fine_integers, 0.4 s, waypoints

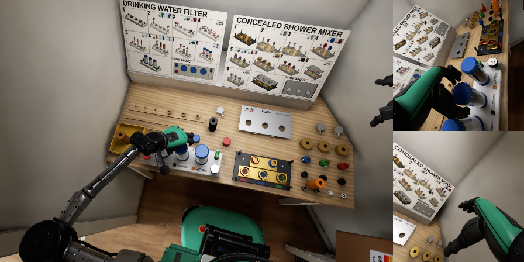R 585 -208 466, 21 0 -98, 98 0 21, 96, tips 15 -12 123, 21 106 124, 4 106 125, -13 107 122, -28 104 102. L 400 318 173, 0 1 -100, -70 71 1, 67, tips 15 -6 124, 24 -88 126, 6 -88 126, -10 -41 66, -21 -39 60. Base. Camera 204 191 1023, 30 9 -95, 25 -97 -1
58478,-20766,46568,21102,21106,2167,9600,1497,-1197,12309,2110,10566,12424,396,10619,12530,-1254,10670,12162,-2815,10437,10222,40018,31772,17310,-11848,29022,141,6682,1515,-593,12439,2405,-8762,12551,592,-8788,12551,-1007,-4062,6587,-2101,-3913,5967,0,0,0

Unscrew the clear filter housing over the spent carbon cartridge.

58548,-20758,46559,21105,21109,2160,9600,1493,-1193,12310,2112,10562,12425,394,10616,12531,-1256,10666,12164,-2816,10434,10224,40028,31605,17283,1068,31435,61,6719,1536,-615,12441,2405,-8746,12552,631,-8819,12544,-1011,-4059,6500,-2160,-3971,5862,2,-1,-8
